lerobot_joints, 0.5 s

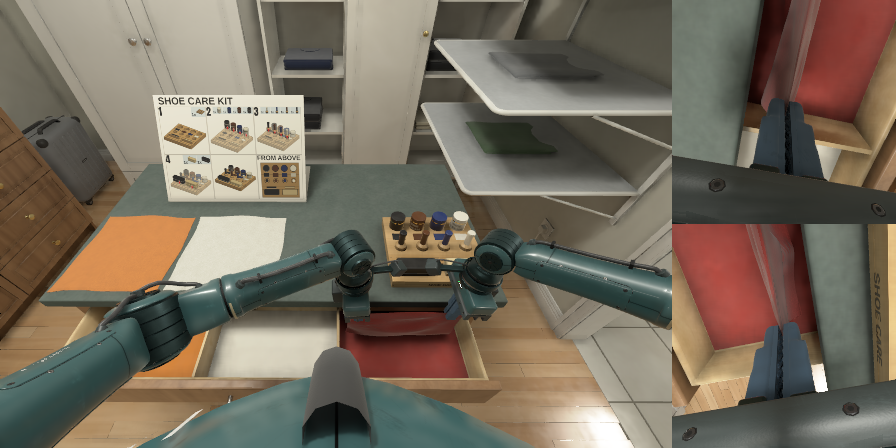R joints 52 53 -81 97 69 -68 -46, 422 -249 843, 0 10 -99, 100 1 0, 2. L joints 47 6 -73 78 48 -85 -25, 419 -47 842, 0 -10 -99, -100 0 0, 2. Torso joints 496. Base. Head 0 45. Camera 111 0 1426, 71 0 -71, 0 -100 0
{"right_j1.pos": 52.4, "right_j2.pos": 52.7, "right_j3.pos": -80.6, "right_j4.pos": 97.0, "right_j5.pos": 68.9, "right_j6.pos": -68.2, "right_j7.pos": -45.7, "right_grip.pos": 2, "left_j1.pos": 47.0, "left_j2.pos": 5.7, "left_j3.pos": -73.2, "left_j4.pos": 77.8, "left_j5.pos": 48.4, "left_j6.pos": -84.6, "left_j7.pos": -24.6, "left_grip.pos": 2, "t1.pos": 495.6, "forward.pos": 0.0, "left.pos": 0.0, "turn_left.pos": 0.0, "pan.pos": 0.1, "tilt.pos": 45.0}

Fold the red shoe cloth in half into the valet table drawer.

{"right_j1.pos": 49.8, "right_j2.pos": 54.1, "right_j3.pos": -83.8, "right_j4.pos": 99.1, "right_j5.pos": 65.8, "right_j6.pos": -63.8, "right_j7.pos": -43.0, "right_grip.pos": 0, "left_j1.pos": 43.2, "left_j2.pos": 7.0, "left_j3.pos": -75.4, "left_j4.pos": 80.6, "left_j5.pos": 45.4, "left_j6.pos": -82.6, "left_j7.pos": -22.0, "left_grip.pos": 0, "t1.pos": 494.0, "forward.pos": 0.0, "left.pos": 0.0, "turn_left.pos": 0.0, "pan.pos": 0.1, "tilt.pos": 45.0}
